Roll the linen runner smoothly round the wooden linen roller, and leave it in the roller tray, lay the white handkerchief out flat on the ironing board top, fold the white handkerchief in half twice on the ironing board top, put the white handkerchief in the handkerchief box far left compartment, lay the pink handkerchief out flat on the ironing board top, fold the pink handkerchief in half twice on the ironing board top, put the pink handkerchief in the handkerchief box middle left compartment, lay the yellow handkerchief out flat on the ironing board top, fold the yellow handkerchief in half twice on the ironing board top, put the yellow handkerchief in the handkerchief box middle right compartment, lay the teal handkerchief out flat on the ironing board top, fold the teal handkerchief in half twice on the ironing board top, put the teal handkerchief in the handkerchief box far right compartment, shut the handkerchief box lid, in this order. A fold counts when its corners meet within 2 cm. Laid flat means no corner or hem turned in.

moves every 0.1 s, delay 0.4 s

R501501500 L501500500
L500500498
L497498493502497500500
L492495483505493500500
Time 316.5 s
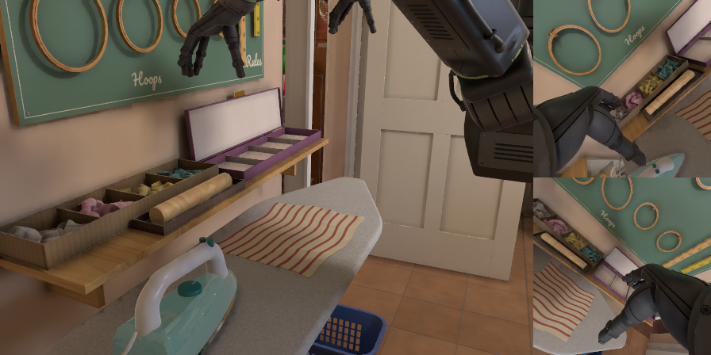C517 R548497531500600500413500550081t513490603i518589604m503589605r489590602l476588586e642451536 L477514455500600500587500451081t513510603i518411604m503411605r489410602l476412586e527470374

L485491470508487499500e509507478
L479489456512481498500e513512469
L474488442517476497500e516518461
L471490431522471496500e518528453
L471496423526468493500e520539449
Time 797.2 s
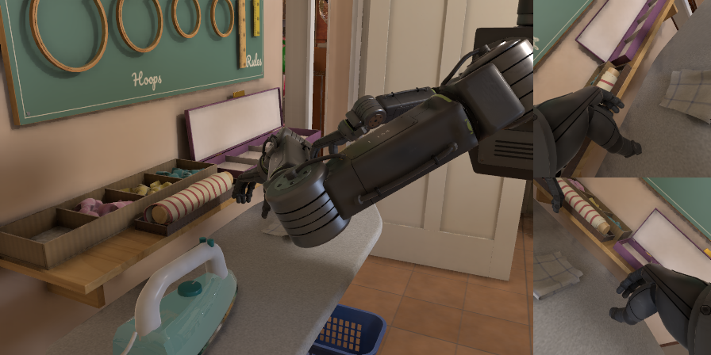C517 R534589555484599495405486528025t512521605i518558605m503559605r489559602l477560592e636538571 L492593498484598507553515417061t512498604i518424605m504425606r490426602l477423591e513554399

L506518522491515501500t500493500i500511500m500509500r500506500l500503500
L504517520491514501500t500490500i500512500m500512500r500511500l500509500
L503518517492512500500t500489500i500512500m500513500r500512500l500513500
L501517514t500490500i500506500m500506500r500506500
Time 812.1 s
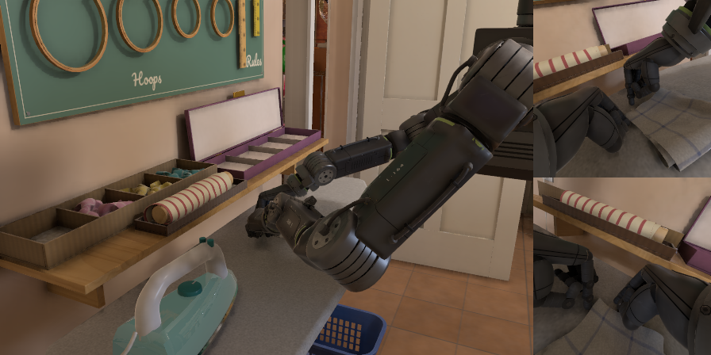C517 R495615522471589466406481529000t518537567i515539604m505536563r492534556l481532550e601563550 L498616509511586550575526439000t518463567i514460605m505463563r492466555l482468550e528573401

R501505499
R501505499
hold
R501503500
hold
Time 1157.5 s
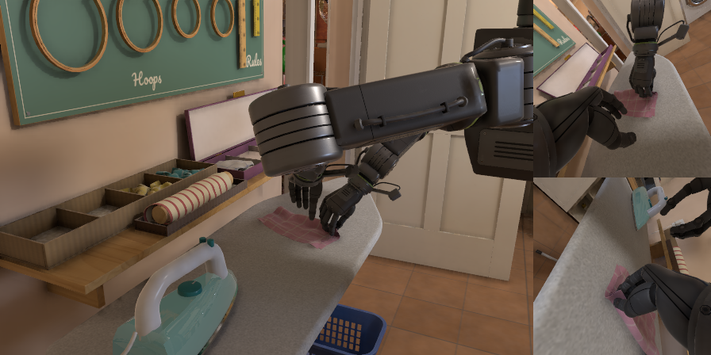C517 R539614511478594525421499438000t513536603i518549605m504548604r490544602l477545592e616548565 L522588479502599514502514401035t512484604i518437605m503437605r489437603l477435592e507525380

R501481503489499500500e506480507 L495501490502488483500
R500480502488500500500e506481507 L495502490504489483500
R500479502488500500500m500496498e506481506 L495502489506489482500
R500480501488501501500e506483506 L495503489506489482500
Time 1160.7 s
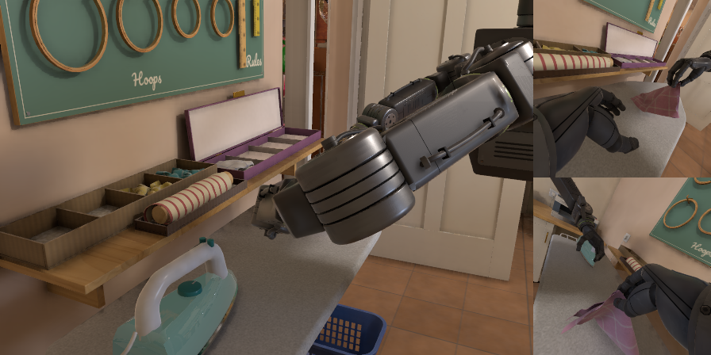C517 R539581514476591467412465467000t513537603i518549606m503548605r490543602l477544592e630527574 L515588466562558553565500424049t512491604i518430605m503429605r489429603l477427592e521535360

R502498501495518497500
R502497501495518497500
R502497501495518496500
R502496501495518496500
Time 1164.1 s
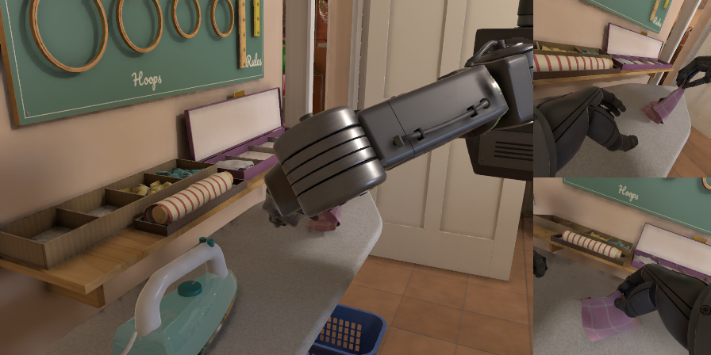C517 R541577516464589472417483553000t512537603i518549606m503548605r490543602l477544592e632547568 L518587475558558557571499429042t513486604i518432605m503431605r489432603l477430592e514528368

L510502523
L510503522
L510503521
L510504520
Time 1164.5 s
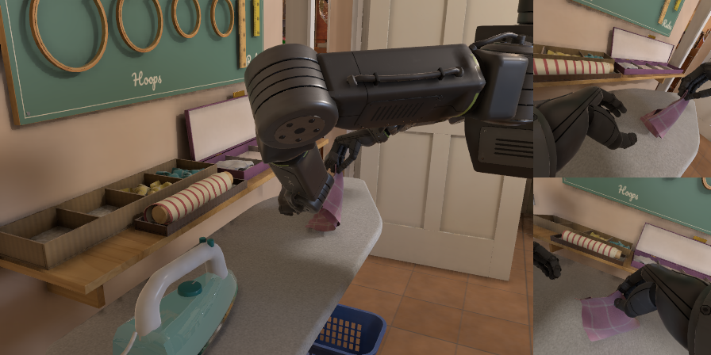C517 R541577517464589472417483552000t512537603i518549606m503548605r490543602l477544592e632546568 L521586484548560564579500439038t513485605i518435605m503433605r489435603l477433592e505515385

L510505519
L509506517
L509506515
L508506513
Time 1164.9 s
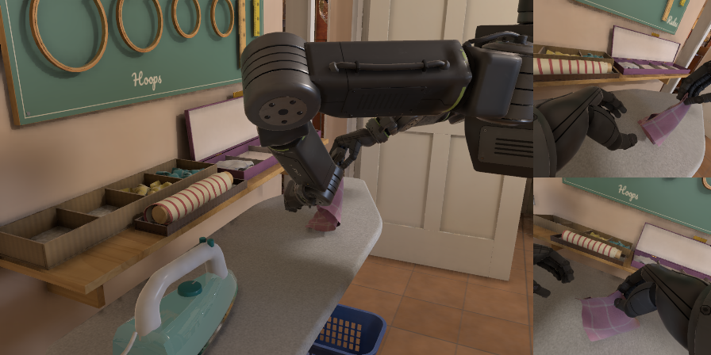C517 R541577517465589472417483553000t512537603i518549606m503548605r490543602l477544592e632546568 L523586491545562565582500443038t513486604i518435605m503435605r489435603l477433592e503513396

L508505512
L508506511
L508507510
L508509508
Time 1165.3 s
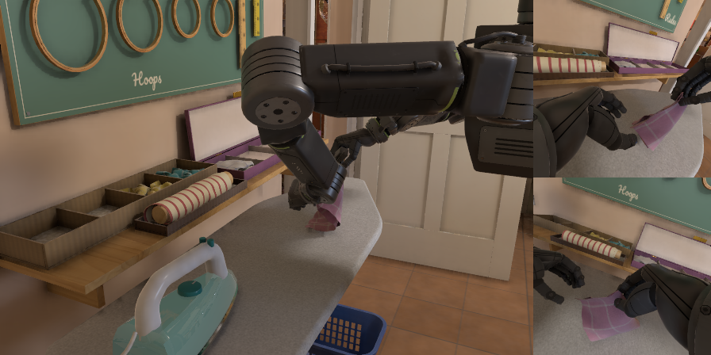C517 R541577517465589472417483553000t512537603i518549606m503548605r490543602l477544592e632546568 L526588496545562565582500443038t513486604i518435605m503435605r489435603l477433592e502514404

L506509507
L504508504
L503505502
hold
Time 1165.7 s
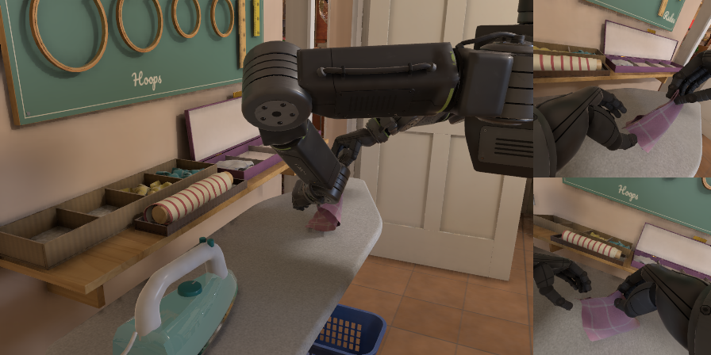C517 R541577517465589472417483553000t512537603i518549606m503548605r490543602l477544592e632546568 L528589500545562565582500443038t513486604i518435605m503435605r489435603l477433592e502516409

hold
hold
L501501500t500495500i500505500m500505500r500506500l500506500
L501501501t500493500i500508500m500508500r500508500l500508500
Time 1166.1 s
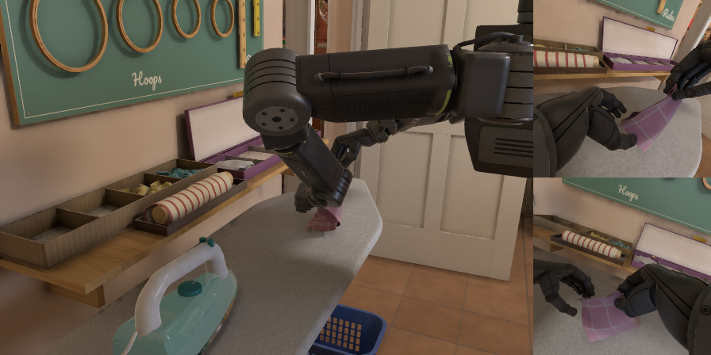C517 R541577517465589472417483553000t512537603i518549606m503548605r490543602l477544592e632546568 L530592502545562565582500443038t513486604i518435605m503435605r489435603l477433592e503518411

L501501502t500488500i500512500m500512500r500512500l500511500
L502501502t500497500i500502500m500501500r500505500l500505500
L503501502t501490498i499505499m500502499r500505499l500505500
L503501502t500498500i500505500m500504500r500505499
Lt500497500i500505500m500505500r500506500l500505500
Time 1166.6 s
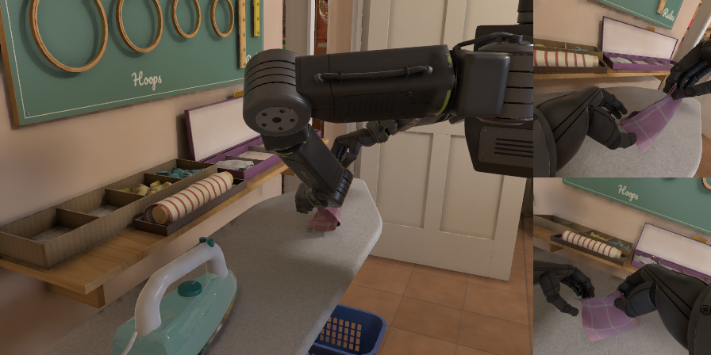C517 R541577517464589472417483553000t512537603i518549606m503548605r490543602l477544592e632546568 L530592502545562565582500443031t513482604i518439605m503439605r489440603l477438592e503518411

Lt499499501i500505500m500504500l500505500
Lt499497500i500506500m500505500r500505500l500505500
Lt500496500m500505500r500506500l500505500
Lt500495500i500506500m500505500r500506500l500505500
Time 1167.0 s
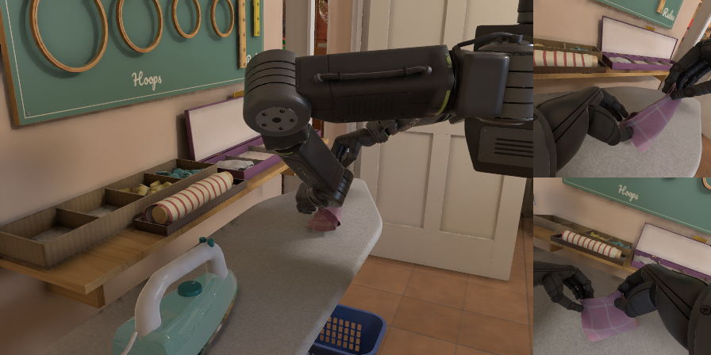C517 R541577517464589472417483553000t512537603i518549606m503548605r490543602l477544592e632546568 L530592503545562565582500443015t513473604i517447605m503444605r489447602l477445592e503519412

Li500506499m500505500r501506500l500505500
Lt500496500i500506499m500505500r501506500l500505500
Lt500495500i500506499m500505500l500505500
Lt500494500m500506500l500504500
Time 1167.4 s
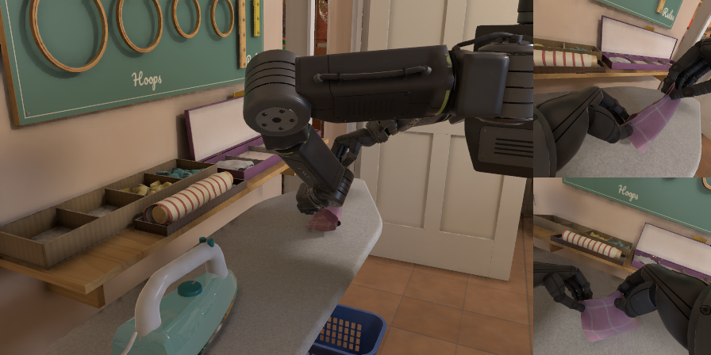C517 R541577517464589472417483552000t512537603i518549606m503548605r490543602l477544592e632546568 L530592503545562565582500443007t513471604i518453606m503451605r489454602l477451592e503519413

Lm500506499l500503500
Lt500490497m500503498
Lt501482493i498510496m501505497
Lt502475489i498514494m501507496
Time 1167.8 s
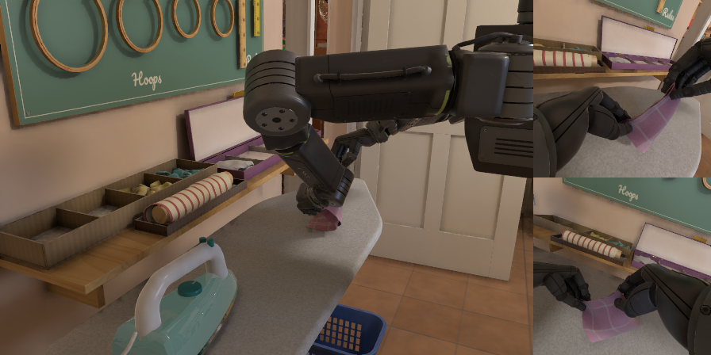C517 R541577517464589472417483552000t512537603i518549606m503548605r490543602l477544592e632546568 L530592503545562565582500443000t513469605i518457606m503456606r490461603l477457592e503519413

Lt502475490
Lt503475490
Li502515494
hold
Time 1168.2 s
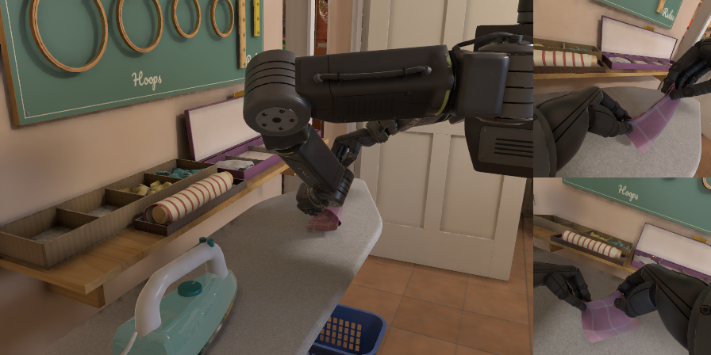C517 R541577517464589472417483552000t512537603i518549606m503548605r490543602l477544592e632546568 L530592503545562565582500443000t513469606i518457606m503458606r490462602l477460592e503519413

hold
hold
hold
hold
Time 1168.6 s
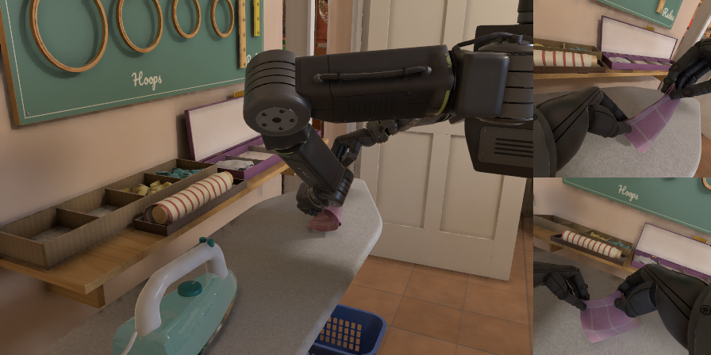C517 R541577517464589472417483552000t512537603i518549606m503548605r490543602l477544592e632546568 L530592503545562565582500443000t511468606i515456606m503458606r490462602l477460592e503519413

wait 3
R504504505500494500500 L504494502499502501500
R507507512500489499500 L507489506498505501500
R510510517500484499500 L509485508497507500500
R510510518499483499500 L511486509497507500500
R510510517499482499500 L511488509497507500500
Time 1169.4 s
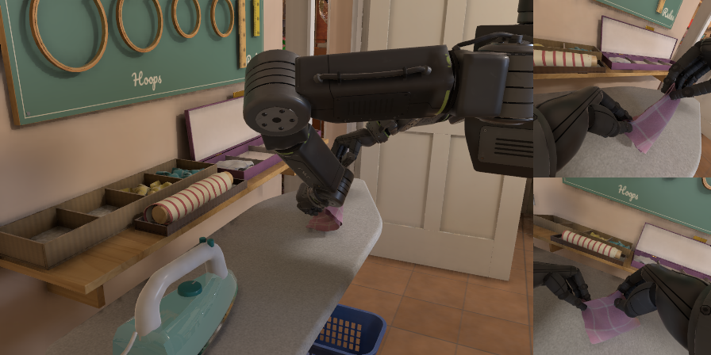C517 R541577517464589472417483552000t512537603i518549606m503548605r490543602l477544592e632546568 L530592503545562565582500443000t513468606i520457606m503458606r490462602l477460592e503519413

R509510517499482499500 L512490509497508500500
R508509516500482499500 L512493509497508500500
R508509516500482499500 L513494509497508500500
R508510516500482499500 L512496508497508500500
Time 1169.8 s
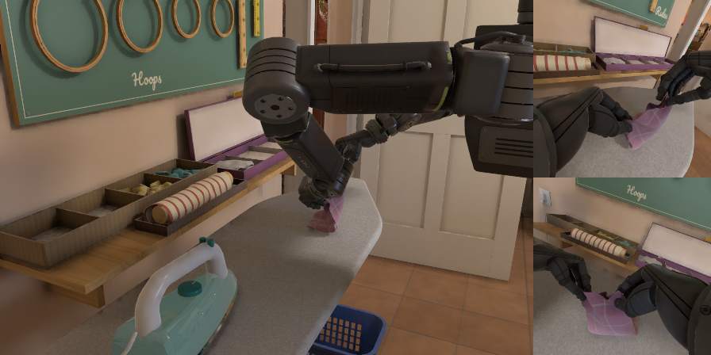C517 R543580520470589467410484541000t512537603i518549606m503548605r490543602l477544592e639540570 L533588505548563561579499439000t513468606i520457606m503458606r490462602l477460592e503514415

R508510515499483499500 L512498506497508500500
R508510514499488501500 L512499506497508501500
R509510511500494502500 L514501505498507501500
R511511509500499504500 L515503505498507501500
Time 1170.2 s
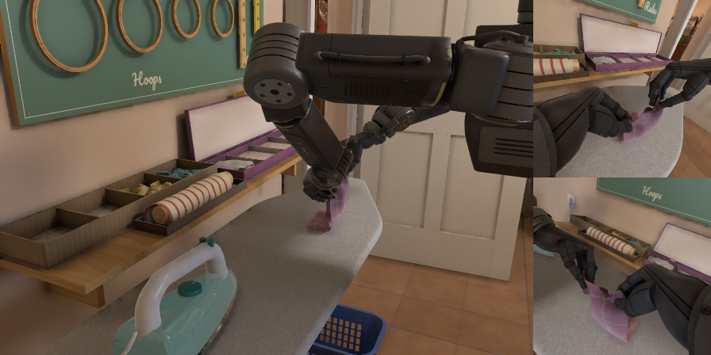C517 R546583525478590462404486523000t513537603i518549606m503548605r490543602l477544592e644534571 L536586508553565554574497433000t513468606i520457606m503458606r490462602l477460592e504509420

R514513507500501504500 L515504504499506501500
R516513505500502504500 L515507503499507502500
R518513503501502504500 L516510502499507502500
R519513500501502504500 L517514502499507502500
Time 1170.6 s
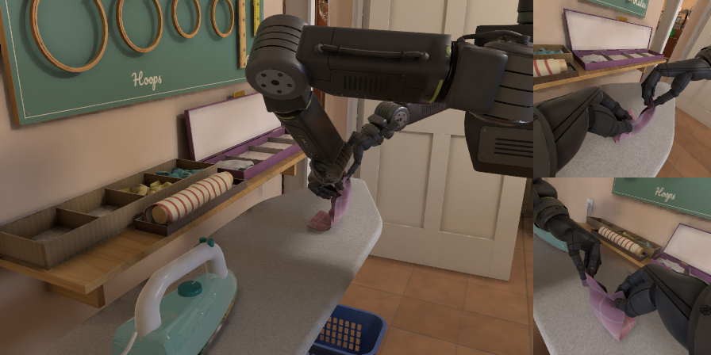C517 R548586529484589458401486508000t513537603i518549606m503548605r490543602l477544592e646530572 L540585510557567548568495427000t513468606i520457606m503458606r490462602l477460592e505507424

R520514499500502504500 L518517501499507501500
R521514497500502504500 L518519500498506501500
R521513496500501504500 L518519500499506501500
R516510496 L514514499499504501500
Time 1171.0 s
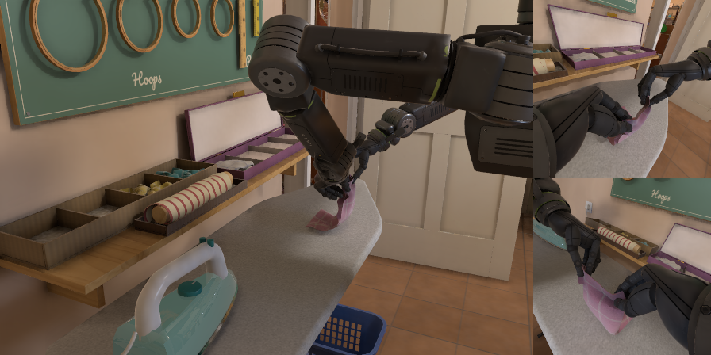C517 R552589531479589458402482510000t513537603i518549606m503548605r490543602l477544592e650530571 L545587512559569543563495422000t513468606i520457606m503458606r490462602l477460592e506507428

hold
hold
hold
L501501499
